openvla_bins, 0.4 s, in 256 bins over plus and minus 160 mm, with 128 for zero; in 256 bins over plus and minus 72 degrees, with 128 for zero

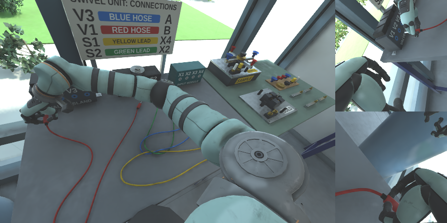R -403 34 444, -21 56 80, -88 24 -40, 2, tips 15 28 90, 15 47 92, 5 38 52. L -556 59 271, -16 66 74, -22 70 -68, 22, tips 14 -15 91, 13 -64 92, 6 -37 62. Base. Head -44 39. Camera 458, 16 -66 -74

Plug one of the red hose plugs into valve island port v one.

125 124 132 124 129 126 2 128 128 128 128 128 128 128 128 128 128 128 128 128 128 128 71 128 128 128 128 128 128 128 128 128 128 128 128 128 128
